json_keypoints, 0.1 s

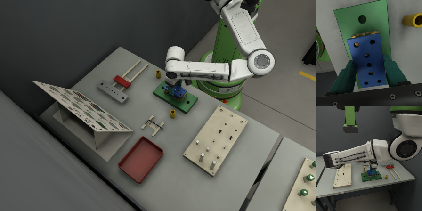R 601 1 80, 0 0 -100, 100 1 0, 56. Base. Camera 1148 389 993, -39 -37 -85, -61 79 -6
{"arm": {"points": [600.6, 0.5, 199.9, 562.5, 0.4, 79.9, 638.5, 0.8, 79.9]}, "base": [0.0, 0.0, 0.000]}

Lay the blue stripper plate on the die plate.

{"arm": {"points": [600.9, 0.2, 197.4, 570.1, 0.2, 77.4, 631.7, 0.6, 77.3]}, "base": [-0.1, -0.1, 0.000]}
